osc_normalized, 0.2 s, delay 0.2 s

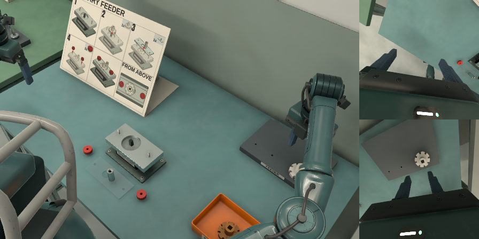R 536 -447 133, -1 1 -100, -52 -86 0, 44. L 473 396 179, 0 0 -100, 0 -100 0, 110. Base. Camera -117 -350 874, 63 23 -74, 35 -94 0

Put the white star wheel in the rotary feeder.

[0.010, -0.005, -0.064, 0.000, 0.000, 0.000, 0.21, 0.000, 0.000, 0.000, 0.000, 0.000, 0.000, -1.00, 0.000, 0.000, 0.000]
